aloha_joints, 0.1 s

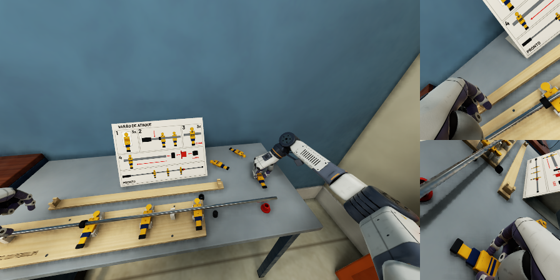R joints 54 48 -49 66 100 -86 -82, 572 -327 17, 0 0 -100, -1 100 0, 14, tips 16 26 123, 15 66 124, 7 43 72, -10 40 64, -21 39 58. L joints -22 61 48 122 70 -87 9, 401 486 174, 0 0 -100, -100 0 0, 32, tips 15 -14 124, 15 -79 125, 6 -43 74, -10 -41 66, -21 -39 60. Torso joints 704. Base. Camera 137 -12 573, 81 -11 -57, -13 -99 0
[-0.380, 1.068, 0.843, 2.122, 1.228, -1.511, 0.155, 0.34, 0.015, -0.014, 0.124, 0.015, -0.079, 0.125, 0.006, -0.043, 0.074, -0.010, -0.041, 0.066, -0.021, -0.039, 0.060, 0.939, 0.836, -0.857, 1.159, 1.754, -1.498, -1.433, 0.15, 0.016, 0.026, 0.123, 0.015, 0.066, 0.124, 0.007, 0.043, 0.072, -0.010, 0.040, 0.064, -0.021, 0.039, 0.058, 0.704, 0.000, 0.000, 0.000]

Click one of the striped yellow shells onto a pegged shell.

[-0.380, 1.067, 0.844, 2.122, 1.228, -1.511, 0.154, 0.33, 0.015, -0.014, 0.124, 0.015, -0.079, 0.125, 0.006, -0.043, 0.073, -0.010, -0.041, 0.066, -0.021, -0.039, 0.060, 0.948, 0.841, -0.853, 1.170, 1.756, -1.508, -1.419, 0.01, 0.019, 0.058, 0.112, 0.021, 0.035, 0.111, 0.007, 0.043, 0.069, -0.010, 0.040, 0.061, -0.020, 0.040, 0.055, 0.704, 0.000, 0.000, 0.000]
